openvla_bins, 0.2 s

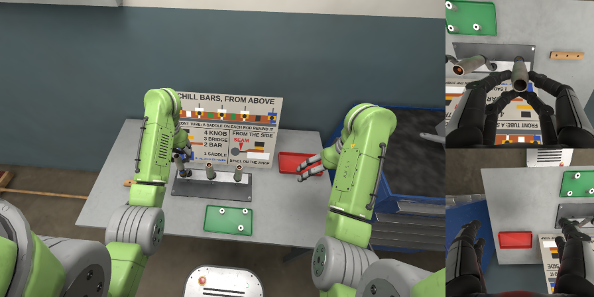R 326 88 663, 0 57 82, -100 -7 5, 126, tips 18 -74 147, 18 74 147, -18 74 147, -18 -74 147. L -159 26 746, 0 57 82, -100 -7 4, 23, tips 18 19 146, 18 -20 146, -18 -6 146, -18 4 147. Base. Head 5 55. Camera 1636, 0 -57 -82

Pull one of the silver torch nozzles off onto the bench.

128 128 128 128 128 128 255 128 128 128 128 128 128 128 128 128 128 128 128 129 121 118 128 130 127 16 128 123 125 128 135 123 128 134 122 128 122 122 128 128 128 128 128
